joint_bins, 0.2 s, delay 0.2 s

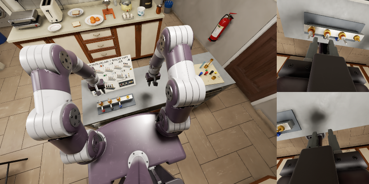R joints 7 18 37 102 0 22 -7, 392 -229 1030, 0 0 -100, 0 -100 0, 29. L joints -7 23 27 104 -1 26 7, 414 152 1046, -1 0 -100, 0 -100 0, 29. Torso joints 858. Base. Camera 4 -12 1714, 45 -13 -89, -27 -96 0

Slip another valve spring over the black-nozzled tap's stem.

128 128 128 128 128 128 128 79 128 128 128 128 128 128 128 79 128 128 102 128
